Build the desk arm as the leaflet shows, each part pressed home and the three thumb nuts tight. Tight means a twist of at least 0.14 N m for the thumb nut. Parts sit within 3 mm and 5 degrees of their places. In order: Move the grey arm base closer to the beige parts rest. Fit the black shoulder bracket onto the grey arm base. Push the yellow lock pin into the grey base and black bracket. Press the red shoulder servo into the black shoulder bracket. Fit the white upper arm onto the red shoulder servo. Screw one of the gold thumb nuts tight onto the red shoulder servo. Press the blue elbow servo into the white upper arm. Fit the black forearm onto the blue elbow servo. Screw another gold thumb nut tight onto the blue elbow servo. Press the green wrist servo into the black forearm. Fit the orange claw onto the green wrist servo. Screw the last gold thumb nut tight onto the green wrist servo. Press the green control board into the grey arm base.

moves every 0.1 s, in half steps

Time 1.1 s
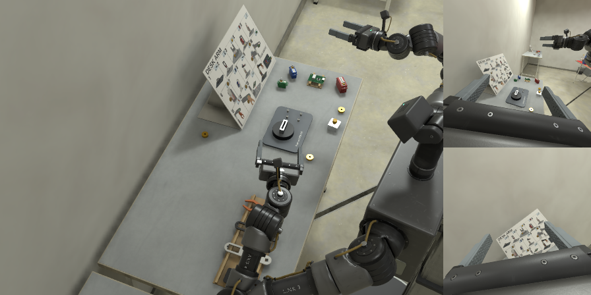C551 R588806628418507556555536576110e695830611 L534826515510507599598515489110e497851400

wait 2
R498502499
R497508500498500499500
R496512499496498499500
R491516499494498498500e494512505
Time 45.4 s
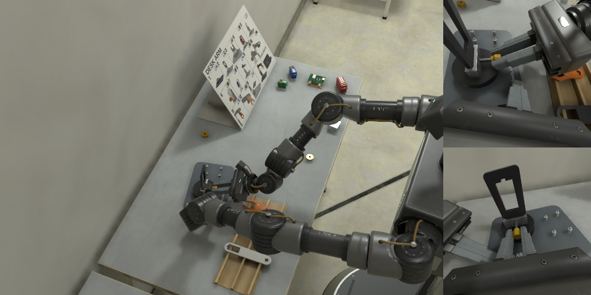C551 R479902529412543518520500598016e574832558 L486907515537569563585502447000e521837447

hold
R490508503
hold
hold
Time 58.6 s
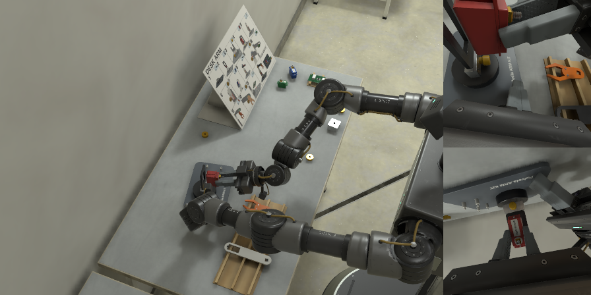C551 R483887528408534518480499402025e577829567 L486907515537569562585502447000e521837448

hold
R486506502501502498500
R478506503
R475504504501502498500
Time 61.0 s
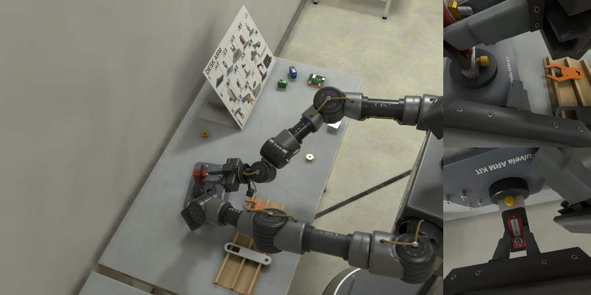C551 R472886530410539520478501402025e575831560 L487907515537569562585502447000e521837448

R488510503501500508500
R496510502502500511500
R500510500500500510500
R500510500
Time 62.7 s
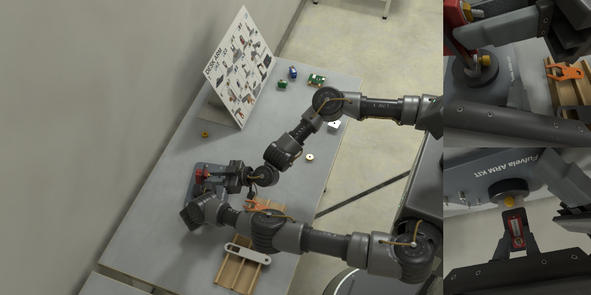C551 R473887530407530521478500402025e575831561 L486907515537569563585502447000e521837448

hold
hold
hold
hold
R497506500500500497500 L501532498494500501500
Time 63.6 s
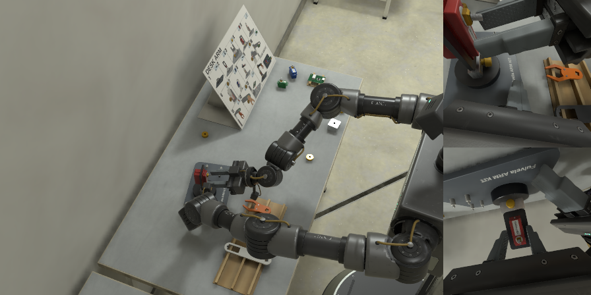C551 R477886529408532521478501402038e576830565 L486905515538568563585502447000e518834442

R530498500529484481462e502472511 L507446460484508501540
R524508500546472467500e496452502 L511440434474514501540
R528516503559462456500e494440498 L515430412466518500540
R531514508565454456500e498432496 L523424398462516502535
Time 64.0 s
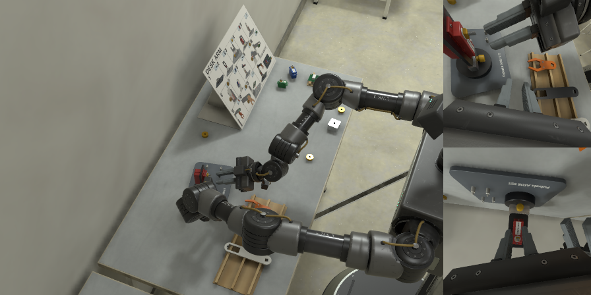C551 R484887529413547515502534406013e576820566 L488891502541578546580493440029e516817437

R535514513563448457500e498432493 L533426393459512505500
R534512515562442459500e501430491 L543432390457504508500
R530512517558436461500e506448505 L550440391456492513500
R524510518555432466500e512474524 L556456397458474517500e512430392
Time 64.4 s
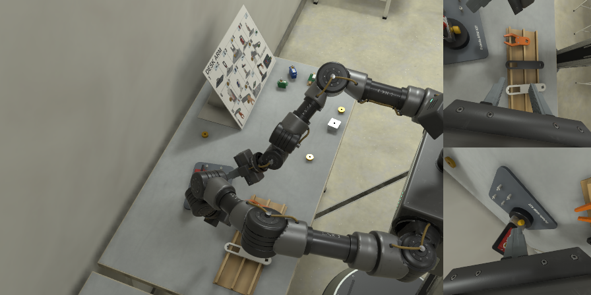C551 R490890532424565508546562436000e577806566 L494878481538590523579482442050e516797422

R522510521550426472500e515488533 L562474404459452519500e516444393
R516508522545422479500e517494537 L563492424464436518500e519460410
R512508521541418488500e516504539 L556506447473426517500e514484433
R506510522536414494500e518512543 L550522465478420513500e506504455
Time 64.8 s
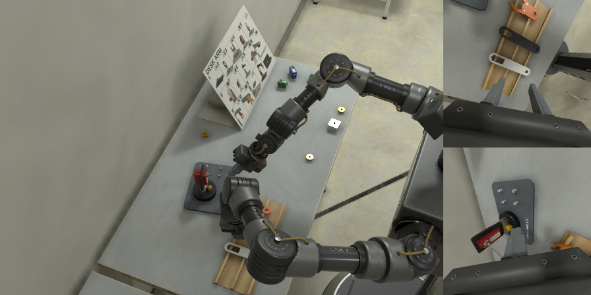C551 R495892536439579493578562506000e580805574 L508874461516598507598484490050e519789402

R501512523533412502500e518518540 L544534477483416510500e499518474
R497510520530412510500e517524537 L538540488486412509500e494524491
R494508518529412518500e514524532 L535546496489410509500e492528504
R492510514524412528500e513532529 L530550502491412509500e488532516
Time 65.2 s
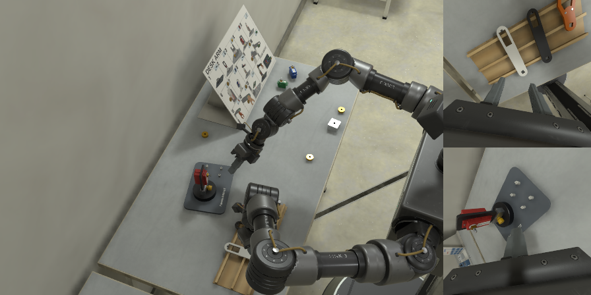C551 R495893540445580475557557560000e584809582 L516881458506600503588493546050e519793399

R489512515522414534500e513544527 L525552510492416507500e486534527
R489516515521416540500e510548520 L518548513495426504500e488532531
R489516512519418546500e507552515 L513538512498444503500e491526523
R490518507517422552500e505560506 L510526507499466502500e494516515
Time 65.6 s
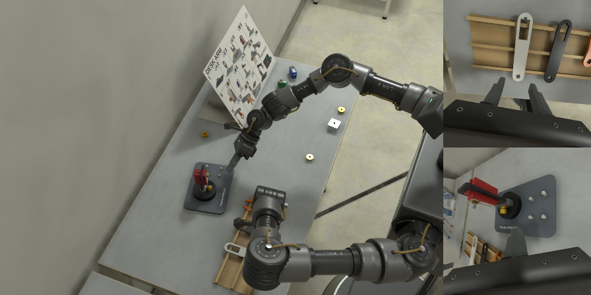C551 R492897544449570451484548586000e586819586 L521893460500600500544500590050e516800405

R491522506516426556500e501572496 L506518502499486502500
R494524505516434559500e500574490 L500512500
R496528502514440559500 L498508499
R497526500509450551500 L500504500
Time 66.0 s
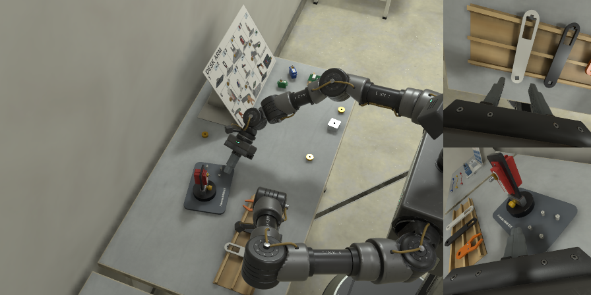C551 R491902545452556433428519567000e586834583 L522896461500600499539501592050e516802406

R500522497508464540500
R500520497506480526500
R500524500502492511500
R500524500
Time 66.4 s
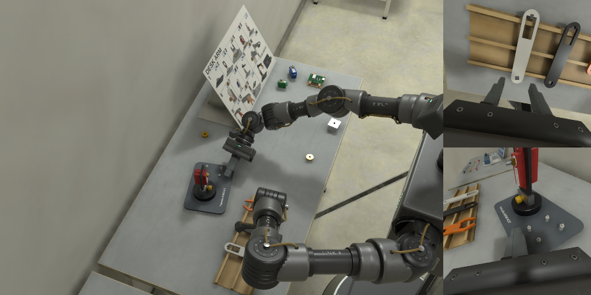C551 R491907545454550426415500552000e585846576 L522896461500600499539501592050e516802406

R500522500
R501530498
R501544498
R503548500
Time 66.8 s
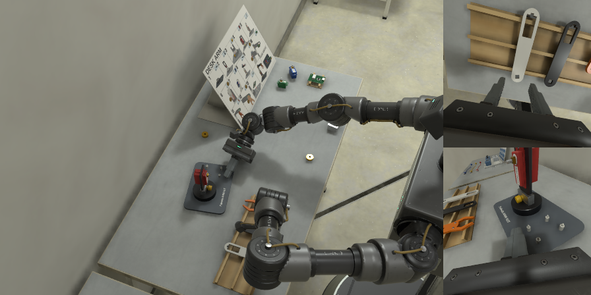C551 R490907545453547425415497552000e584851571 L523895460499600500539501592050e515802406

R506550499
R504550498
hold
R504550498
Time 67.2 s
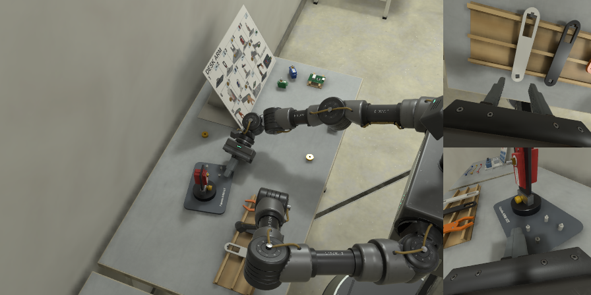C551 R490907545452545425415497552000e585853570 L523895460499600500539501592050e515802406

hold
hold
L488504506
L485506507
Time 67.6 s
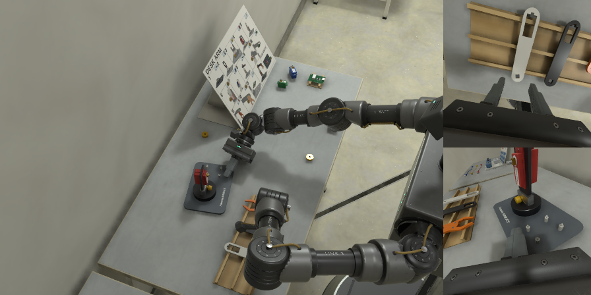C551 R490907545452545425415497552000e584853570 L522895460499600500539501592050e515802406

L486506505
hold
hold
L492520504501498498500
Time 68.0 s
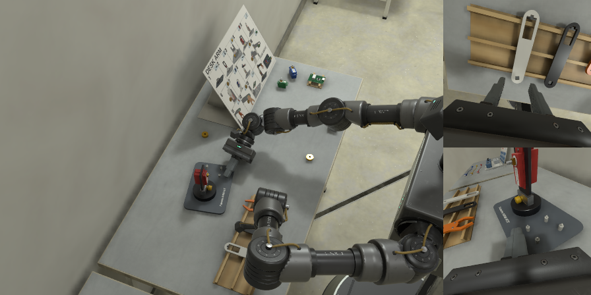C551 R490907545452545425415497552000e584853570 L522896460499600500539501592050e515802406

L491536506
L491550506500498497500
L489556505
L492546504
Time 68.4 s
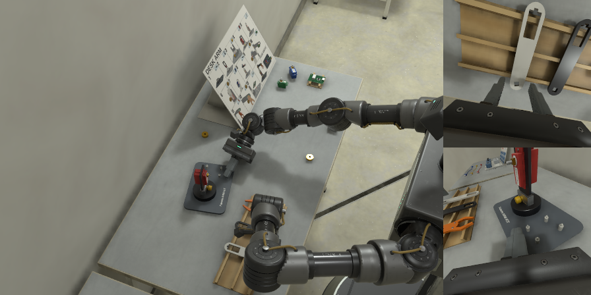C551 R490907545452545425415497552000e584853570 L521905461500600500538500593050e514809408

L492530504
hold
hold
L492506504
hold
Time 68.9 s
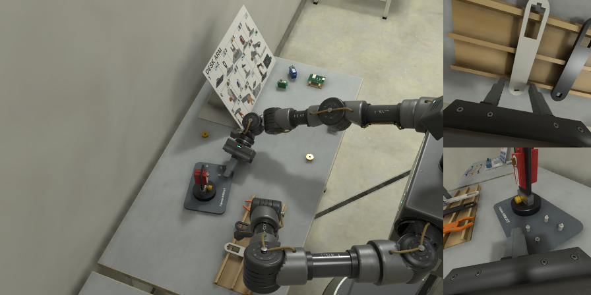C551 R490907545452545425415497552000e584853570 L521908461500600500538500593050e514811408

L492506504498500499460
L492506504500500500460
L492506504501500498460
L493506502500500497460
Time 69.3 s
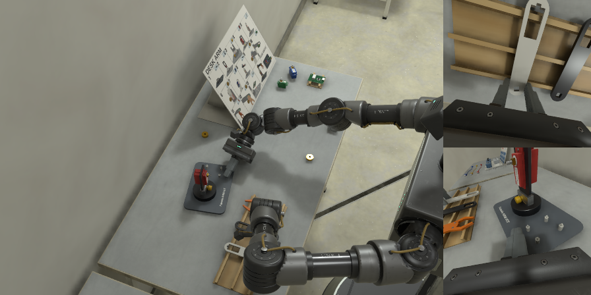C551 R490907545452545425415497552000e584853570 L521908461500600500538500593031e514811408

L493506502498500499469
hold
hold
hold
L493494502
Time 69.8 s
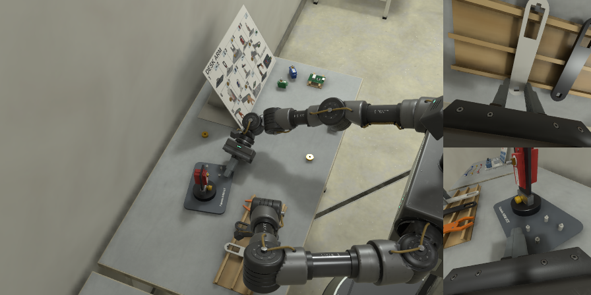C551 R490907545452545425415497552000e584853570 L521908461500600500538500593031e514811408

L491478506500502500500
L480466525503510512500
L469460546506520526500e502460531
L458456568509530539500
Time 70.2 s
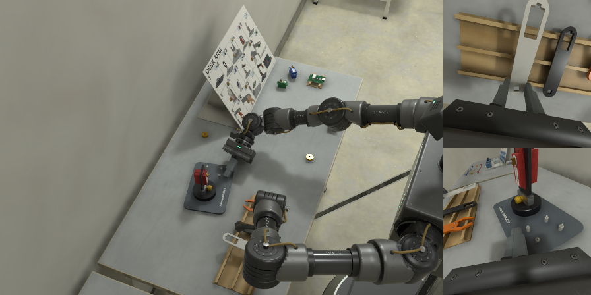C551 R490907545452545425415497552000e584853570 L518900465490599503545502590031e515806411

L452454586512536548500
L449458597515536551500
L450466602518532550500
L451474605521526550500
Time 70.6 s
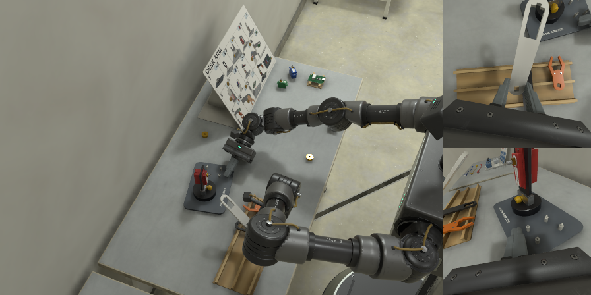C551 R490907545452545425415497552000e584853570 L510890485457588520564513576031e515801423

L453480609523522549500e503520564
L451486608526514549500e503530567
L449490607527506547500
L448494601527498547500
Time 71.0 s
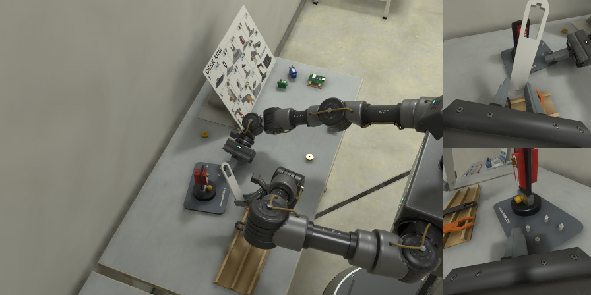C551 R490907545452545425415497552000e584853569 L501885508433562540565523572031e517807437

L446496594527488547500
L445496579527480544500e526582583
L447496563527474542500
L451500543522470538500
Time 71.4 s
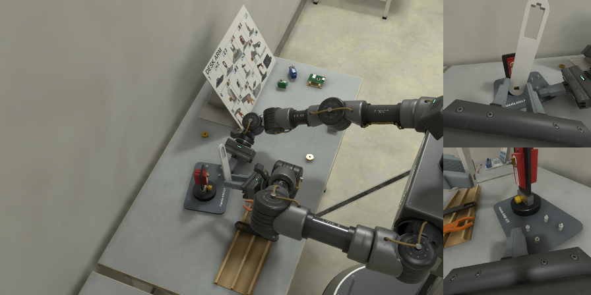C551 R490907545452545425415497552000e584853570 L491882525412527539546527585031e522823454

L457504525515468533500e532604538
L466506510510472527500
L473508500506480519500
L476508502503490510500
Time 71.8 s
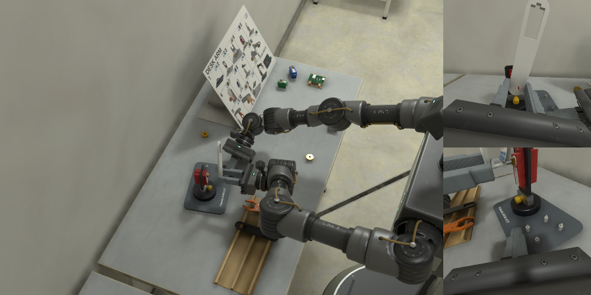C551 R490907545452545425415497552000e584853570 L485881528403505522523526594031e528839461

L478510503
L482508504
L485510504
hold
